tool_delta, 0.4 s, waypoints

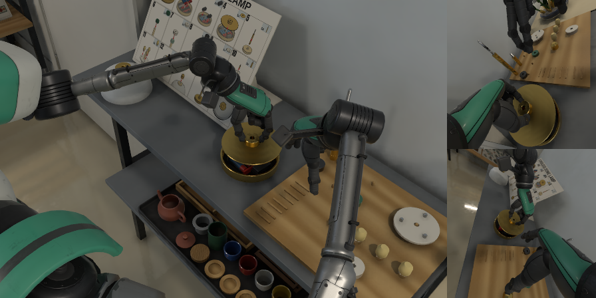R 155 631 592, 0 100 0, -22 0 98, 96, tips 15 -12 123, 24 106 124, 6 106 125, -10 40 66, -21 39 60. L 70 704 745, 0 100 -1, -100 0 4, 14, tips 15 -27 124, 16 -67 125, 6 -45 63, -10 -43 56, -22 -42 51. Base. Camera 770, 1 71 71, 100 -1 0

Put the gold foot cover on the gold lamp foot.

R500500500t500500500i500500500m500500500r500500499l500500500 L498502505500500500486t502479494i503521493m500500500r500500500l501501501 B500500500
